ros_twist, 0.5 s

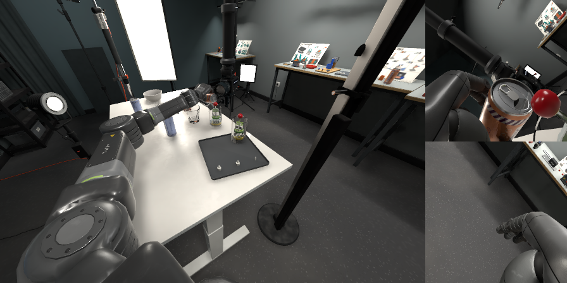R 356 -429 300, 0 0 -100, 100 0 0, 96, tips 15 -12 123, 21 106 124, 4 106 125, -13 107 122, -28 104 102. L 689 603 146, 60 39 -70, -75 -3 -66, 42, tips 15 -17 124, 24 -73 125, 6 -75 125, -10 -42 56, -22 -41 51. Base. Head 39 36. Camera 93 56 462, 59 52 -62, 63 -77 -4

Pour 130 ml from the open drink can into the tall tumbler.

right_twist: {linear: {x: 0.000, y: 0.000, z: 0.000}, angular: {x: 0.00, y: 0.00, z: 0.00}}
right_gripper: {position: 0.096}
right_thumb: {thumb_x: 0.000, thumb_y: 0.000, thumb_z: 0.000}
right_index: {index_x: 0.000, index_y: 0.000, index_z: 0.000}
right_middle: {middle_x: 0.000, middle_y: 0.000, middle_z: 0.000}
right_ring: {ring_x: 0.000, ring_y: 0.000, ring_z: 0.000}
right_little: {little_x: 0.000, little_y: 0.000, little_z: 0.000}
left_twist: {linear: {x: 0.000, y: 0.000, z: 0.000}, angular: {x: 0.00, y: 0.00, z: 0.00}}
left_gripper: {position: 0.027}
left_thumb: {thumb_x: 0.000, thumb_y: 0.000, thumb_z: 0.000}
left_index: {index_x: 0.000, index_y: 0.000, index_z: 0.000}
left_middle: {middle_x: 0.000, middle_y: 0.000, middle_z: 0.000}
left_ring: {ring_x: 0.000, ring_y: 0.000, ring_z: 0.000}
left_little: {little_x: 0.000, little_y: 0.000, little_z: 0.000}
cmd_vel: {linear: {x: 0.000, y: 0.000}, angular: {z: 0.000}}
head: {pan: 0.00, tilt: 0.00}
